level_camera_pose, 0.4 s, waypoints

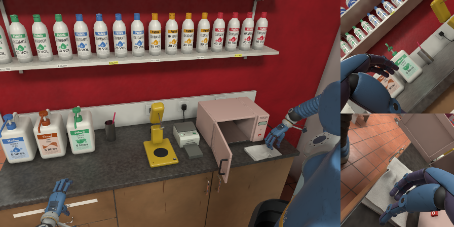R 685 926 1224, 0 100 0, -95 0 -30, 40, tips 15 14 145, 23 69 142, 6 69 142, -11 70 137. L -440 895 767, -5 65 76, 4 76 -65, 116, tips 15 27 139, 23 -111 142, 6 -111 142, -10 -112 137. Camera 1821, 1 50 87, 100 -3 0
R671732556500600500405500470040t500500500i500500500m500500500r500500500 L390724442495565576504576435116t500500500i500500500m500500500r500500500

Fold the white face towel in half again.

R671735556500600500405500470040m500501500
